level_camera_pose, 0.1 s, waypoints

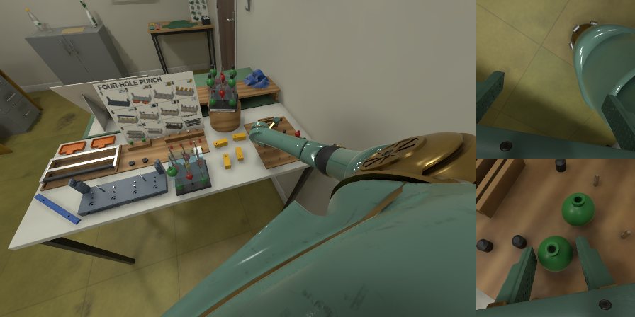R 166 602 607, 38 74 55, 82 0 -57, 45. L -293 669 -246, 0 100 0, 79 0 62, 110. Base. Head -38 51. Camera 1418, 0 78 63, 100 0 0
R541650402538574555582500443045 L427667189500600500579500562110 B500500500 E500500

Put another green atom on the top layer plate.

R541651402538574556583500444045 L427667188 E501500
